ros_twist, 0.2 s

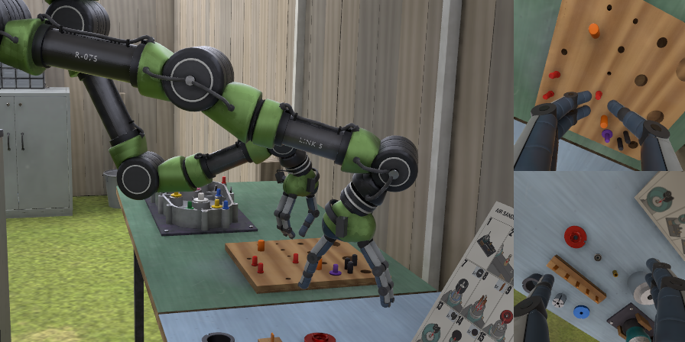R 707 -237 133, 0 -1 -100, 94 -34 0, 126, tips 0 -75 146, 12 74 147, -12 74 147. L 601 228 94, -7 -4 -100, 75 65 -8, 22, tips 0 20 146, 12 -19 146, -12 -19 146. Base. Camera 668 -1392 567, -10 97 -20, 99 11 3

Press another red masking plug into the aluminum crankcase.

right_twist: {linear: {x: 0.000, y: 0.000, z: 0.000}, angular: {x: 0.00, y: 0.00, z: 0.00}}
right_gripper: {position: 0.126}
right_thumb: {thumb_x: 0.000, thumb_y: 0.000, thumb_z: 0.000}
right_index: {index_x: 0.000, index_y: 0.000, index_z: 0.000}
right_middle: {middle_x: 0.000, middle_y: 0.000, middle_z: 0.000}
left_twist: {linear: {x: 0.009, y: -0.018, z: -0.080}, angular: {x: 0.01, y: 0.01, z: -0.02}}
left_gripper: {position: 0.022}
left_thumb: {thumb_x: 0.000, thumb_y: 0.000, thumb_z: 0.000}
left_index: {index_x: 0.000, index_y: 0.000, index_z: 0.000}
left_middle: {middle_x: 0.000, middle_y: 0.000, middle_z: 0.000}
cmd_vel: {linear: {x: 0.000, y: 0.000}, angular: {z: 0.00}}
